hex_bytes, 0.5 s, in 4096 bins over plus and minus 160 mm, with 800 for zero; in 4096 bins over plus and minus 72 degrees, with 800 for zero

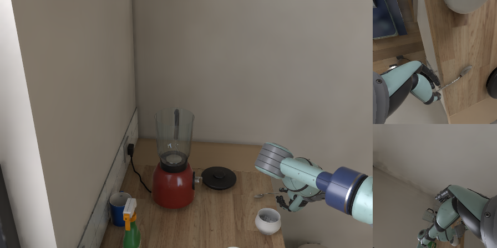R 828 478 1017, -97 -8 -24, -25 8 97, 96, tips 15 -12 123, 21 106 124, 4 106 125, -13 107 122. L 408 963 1199, -39 24 89, 6 -96 28, 17, tips 15 -31 124, 24 -63 126, 6 -63 125, -10 -41 66. Camera 1876, 1 48 88, 100 -3 0

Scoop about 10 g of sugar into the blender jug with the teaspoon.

8008008008008008000008008008008008008008008008008008008008028198308BD826804D02800800800800800800800800800800800800
